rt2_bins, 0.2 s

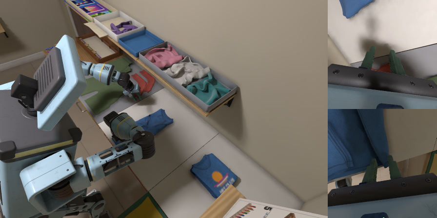R 386 -87 814, 5 -42 -91, 15 -89 42, 26. L 657 174 847, 34 -17 -93, -70 61 -37, 34. Base. Camera 164 -658 1831, 44 49 -75, 77 -64 3

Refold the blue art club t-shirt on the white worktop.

0 127 129 121 114 126 134 194 128 128 128 128 128 128 176 128 128 128
